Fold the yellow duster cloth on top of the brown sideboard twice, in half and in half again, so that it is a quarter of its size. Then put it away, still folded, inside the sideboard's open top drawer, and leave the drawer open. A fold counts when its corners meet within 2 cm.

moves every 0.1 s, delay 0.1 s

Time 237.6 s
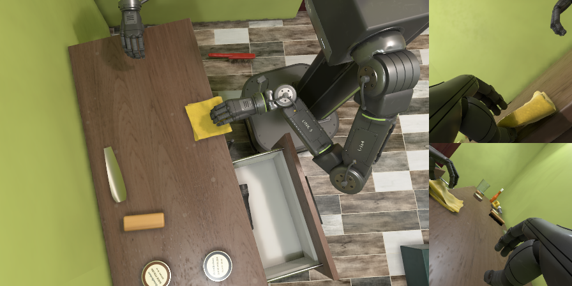C577 R447713366505588452509452413030t513518605i517561605m504560605r489561602l477563592e495650439 L505721318431570481567572519025t513481605i518443606m503443605r489443602l477441592e601715273

L503502501t500495500m500504500r500504500e502501501
L503502501t500495500i500506500m500506500r500505500l500505500
L504503501t500495500i500506500m500506500r500505500l500505500
L504503501t500495500i500506500m500506500r500506500l500505500
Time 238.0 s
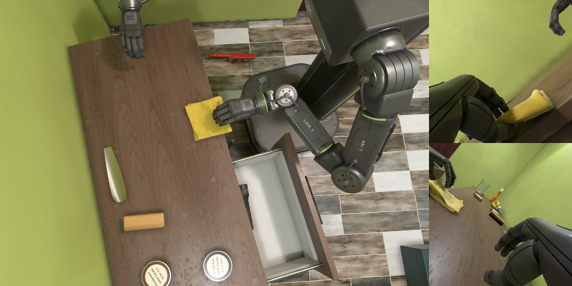C577 R447713366505588452509452413030t513518605i517561605m504560605r489561602l477563592e495650439 L506722318431570481567572519012t513475605i518451606m503450606r489449602l476448592e602716274

L504502501t500495500i500507500m500506500r500506500l500506500
L502501500t500495500i500507500m500506500r500506500l500506500
Lt500495500i500507499m500506500r500506500l501506500
L501500500t500495500i500506498m500506499r500506500l501506500
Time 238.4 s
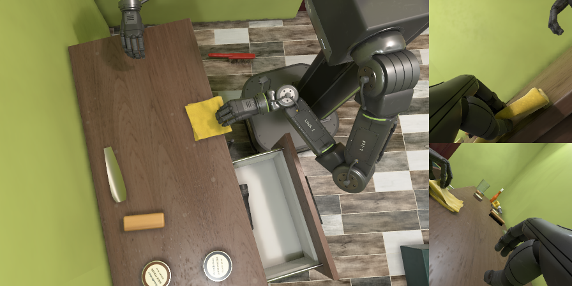C577 R447713366505588452509452413030t513518605i517561605m504560605r489561602l477563592e495650439 L507723318431570480567572519001t513470605i518457606m503457606r489457603l476455592e603716274

Lt500493499m500505499r500505500l500505500
Lt500494499m501503499
Lt501486496i499507497m501505498
Lt501481493i498510496m501506497
Lt502479492i498511495m501507496
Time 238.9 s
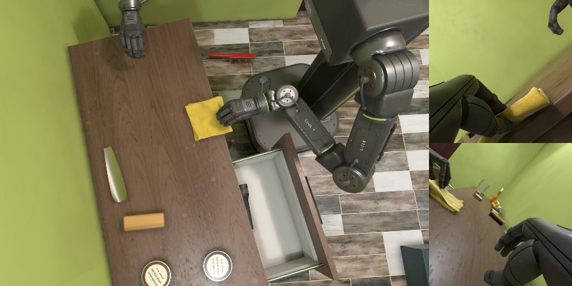C577 R447713366505588452509452413030t513518605i517561605m504560605r489561602l477563592e495650439 L507723318431570480567572519000t513471606i519459605m503459606r489462603l476460592e603716274

hold
hold
Li494509496
Li494509496
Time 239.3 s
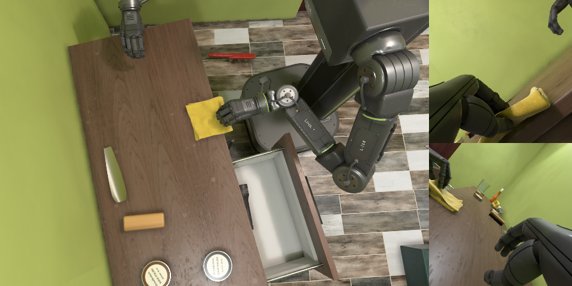C577 R447713366505588452509452413030t513518605i517561605m504560605r489561602l477563592e495650439 L507723318431570480567572519000t513470605i521459605m505459606r489462603l476460592e603716274

Lt501480493e496498496
Li499512495e490494491
L500499500e486491488
L494493497501501496500e481489487
